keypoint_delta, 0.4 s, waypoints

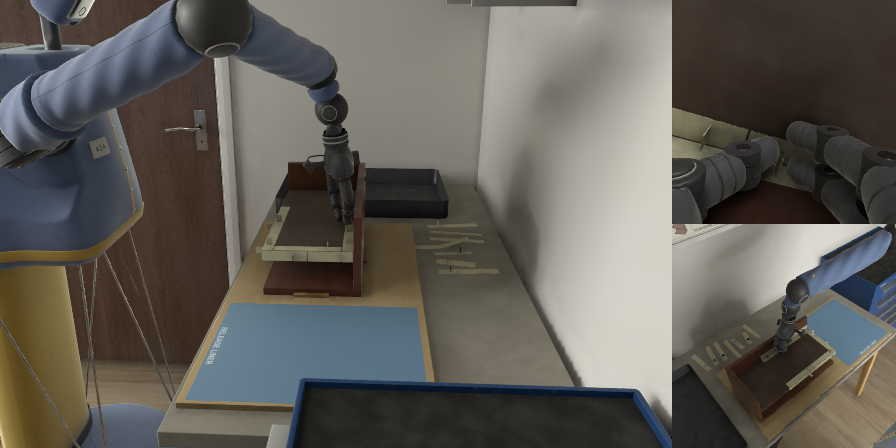R 22 502 1450, 13 99 9, -22 -6 97, 5, tips 0 -15 176, 15 11 178, -15 13 178. Base. Camera 649, 0 34 94, 100 0 0

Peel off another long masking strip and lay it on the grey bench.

R499501499501499506503499496t500505500i500494500m500494500 B500500500
